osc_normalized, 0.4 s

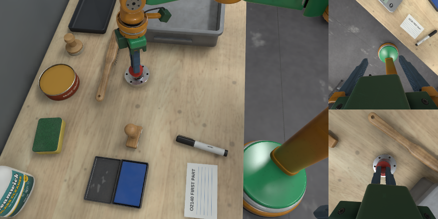R 392 -474 66, 13 -4 -99, -26 -97 1, 11. L 378 67 270, 0 0 -100, 0 -100 0, 80. Camera 538 -75 628, -21 -38 -90, -81 59 -6

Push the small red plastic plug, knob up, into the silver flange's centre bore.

[-0.006, -0.028, -0.062, 0.000, 0.000, 0.000, 1.00, 0.000, 0.000, 0.000, 0.000, 0.000, 0.000, -1.00]
